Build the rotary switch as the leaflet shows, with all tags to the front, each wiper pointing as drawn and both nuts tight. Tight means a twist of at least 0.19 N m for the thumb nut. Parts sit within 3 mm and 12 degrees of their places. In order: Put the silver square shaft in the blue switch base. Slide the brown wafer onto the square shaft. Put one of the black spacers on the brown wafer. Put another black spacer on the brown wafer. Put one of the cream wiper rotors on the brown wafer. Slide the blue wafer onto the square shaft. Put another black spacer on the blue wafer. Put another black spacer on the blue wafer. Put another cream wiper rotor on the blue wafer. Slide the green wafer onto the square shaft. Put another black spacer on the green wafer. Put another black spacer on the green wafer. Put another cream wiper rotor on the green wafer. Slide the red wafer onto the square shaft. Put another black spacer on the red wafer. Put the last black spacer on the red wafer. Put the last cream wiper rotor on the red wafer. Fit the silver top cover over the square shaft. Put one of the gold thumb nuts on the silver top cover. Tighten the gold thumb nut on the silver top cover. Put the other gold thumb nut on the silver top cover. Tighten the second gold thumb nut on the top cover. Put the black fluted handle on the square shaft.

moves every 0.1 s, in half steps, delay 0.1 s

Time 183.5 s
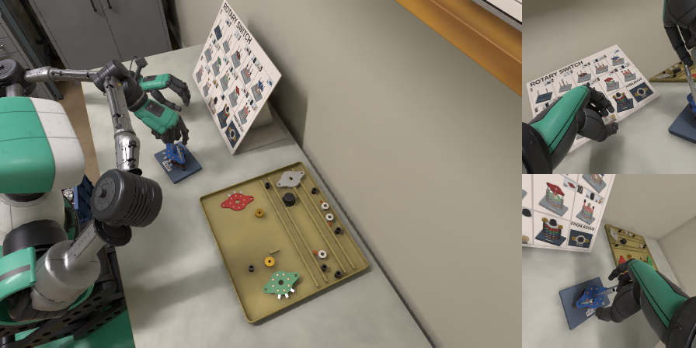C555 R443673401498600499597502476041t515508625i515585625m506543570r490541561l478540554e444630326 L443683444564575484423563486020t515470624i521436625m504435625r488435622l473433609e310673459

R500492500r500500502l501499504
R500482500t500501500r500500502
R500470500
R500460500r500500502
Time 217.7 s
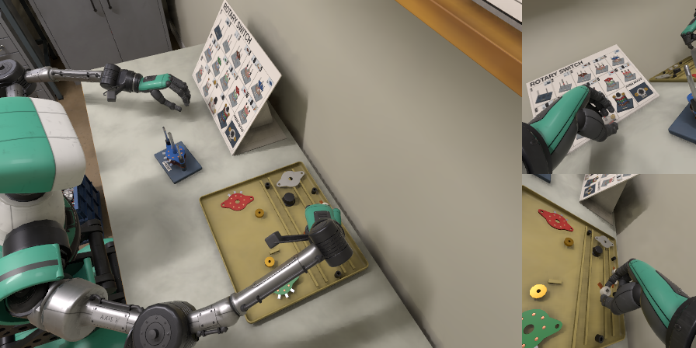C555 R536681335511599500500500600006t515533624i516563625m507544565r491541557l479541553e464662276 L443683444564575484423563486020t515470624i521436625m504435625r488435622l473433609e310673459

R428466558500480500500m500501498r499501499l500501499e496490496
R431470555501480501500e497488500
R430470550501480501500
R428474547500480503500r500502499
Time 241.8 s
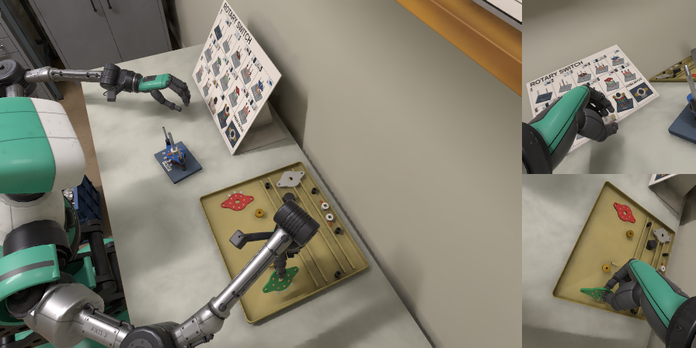C555 R517682311510587451482550585000t515539624i517553626m507545563r490543556l479541551e461660268 L443683444564575484423563486020t515470624i521436625m504435625r488435622l473433609e310673459

R507494518501518499500
R508492521501524499500
R509492522503526497500
R509494522501528496500
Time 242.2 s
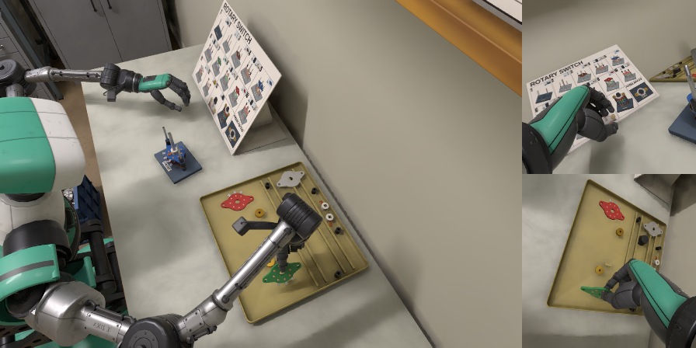C555 R519680315504587451495549587000t516539625i517553626m507545563r490543556l479541551e462659271 L443683444564575484423563486020t515470624i521436625m504435625r488435622l473433609e310673459

R508496524501528496500
R508496527503528497500
R509496525503528497500
R509498525501526499500
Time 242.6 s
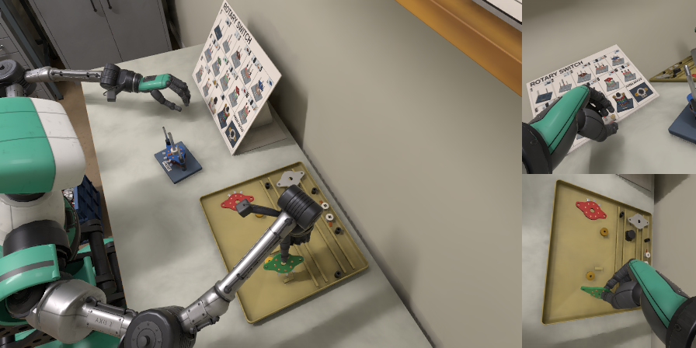C555 R520680321496588452514548587000t516539625i517553626m507545563r490543556l479541551e463659274 L443683444564575484423563486020t515470624i521436625m504435625r488435622l473433609e310673459

R511498527501526499500
R509498528503528497500
R506498528501528496500
R506498528501528496500e502490513
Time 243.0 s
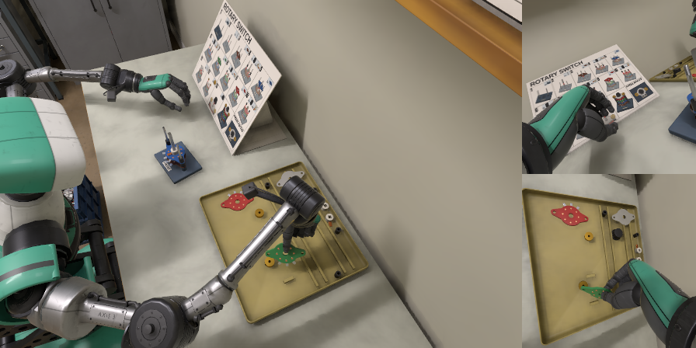C555 R522679326488589455532546583000t516539625i517553626m507545563r490543556l479541551e464658278 L443683444564575484423563486020t515470624i521436625m504435625r488435622l473433609e310673459

R509496528503528497500 Le500506500
R511500529503528497500
R509494534503526497500
R509504534501528499500
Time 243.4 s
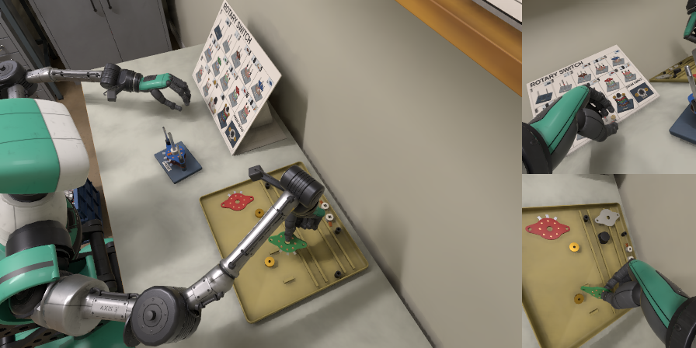C555 R524679333481590460549544575000t516539625i517553626m507545563r490543556l479541551e464655282 L443683445564575484424563486020t515470624i521436625m504435625r488435622l473433609e310674459

R512504536503528497500
R511504535503528497500
R509504531503528497500
R508504527501528496500
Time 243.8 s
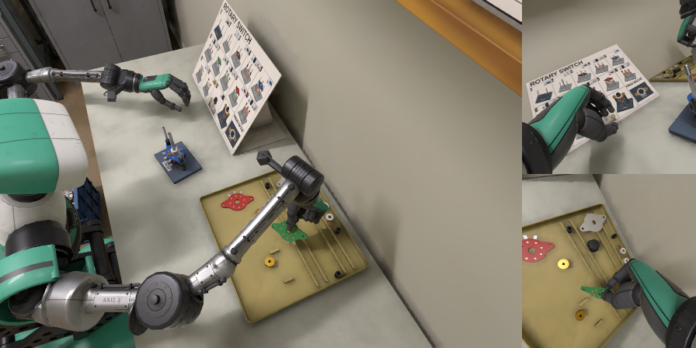C555 R526680340474590466563543565000t516539625i517553626m507545563r490543556l479541551e465655288 L443683444564575484423563486020t515470624i521436625m504435625r488435622l473433609e310674459

R508506521501528496500
R507508515503526497500
R507510507503526497500
R504514504501518499500
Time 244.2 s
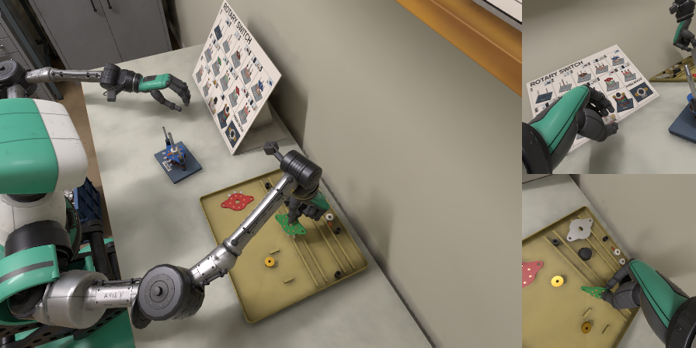C555 R527682345470591472576540551000t516539625i517553626m507545563r490543556l479541551e465655291 L443683444564575484423563486020t515470624i521436625m504435625r488435622l473433609e310674459

R501518501500508500500
R500520500500502500500
R500516497
R499512499
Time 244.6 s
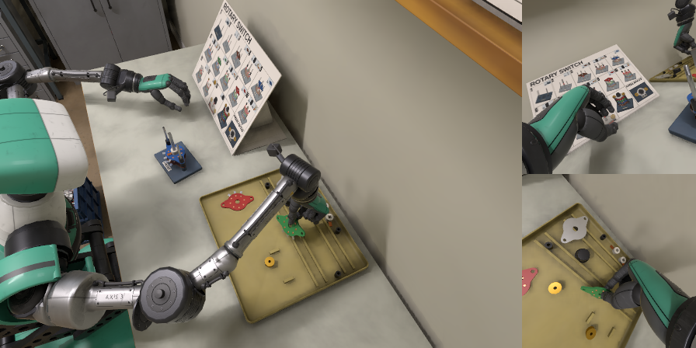C555 R528686345469592474579540547000t516539625i517553626m507545563r490543556l479541551e466657291 L443683444564575484423563486020t515470624i521436625m504435625r488435622l473433609e310674459

R499510499
hold
hold
hold
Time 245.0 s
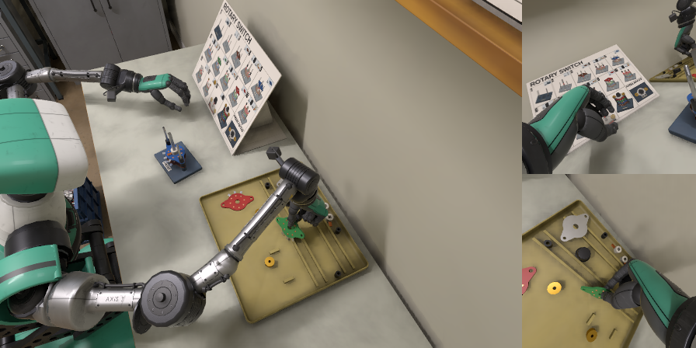C555 R528687345469592474579540547000t516539625i517553626m507545563r490543556l479541551e466658289 L443683444564575484423563486020t515470624i521436625m504435625r488435622l473433609e310674459

R499500499t503512495i501489496
R496502499
R494502497
R496502499
R497504500
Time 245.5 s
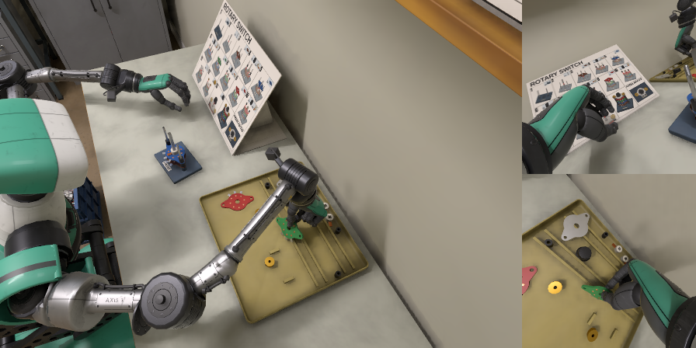C555 R527688344469592474579540547000t516540624i516554626m507545563r490543556l479541551e466658288 L443683444564575484423563486020t515470624i521436625m504435625r488435622l473433609e310674459

R497504500
hold
R500502500
hold
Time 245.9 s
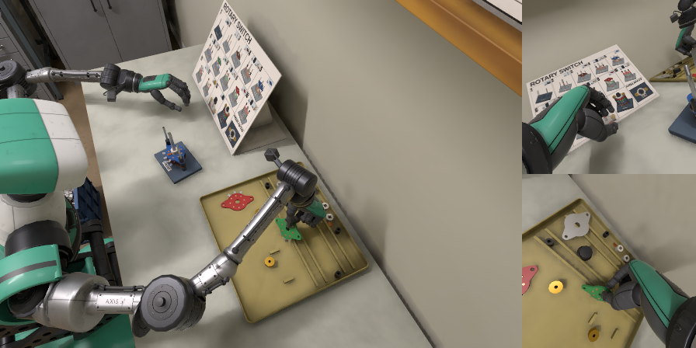C555 R527689344469592474579540547000t516540624i516554626m507545563r490543556l479541551e466659288 L443683444564575484423563486020t515470624i521436625m504435625r488435622l473433609e310674459

hold
hold
hold
hold
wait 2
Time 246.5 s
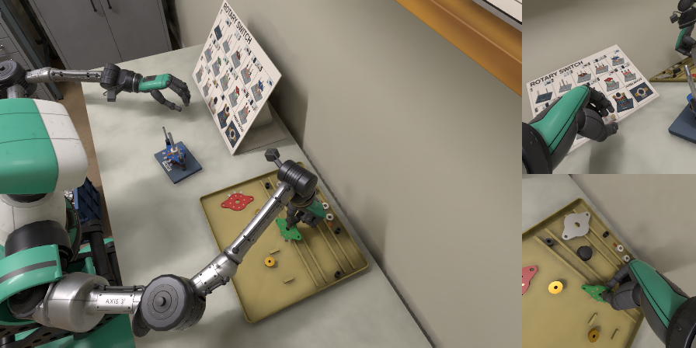C555 R527689344469592474579540547000t516540624i516554626m507545563r490543556l479541551e466659288 L443683444564575484423563486020t515470624i521436625m504435625r488435622l473433609e310674459

hold
Rt501506498i501494498
Rt500501500i500499500
Rt500499500i500501500
Rt500498500i500501500
Rt500498500i500502500
Rt501497500i500503500
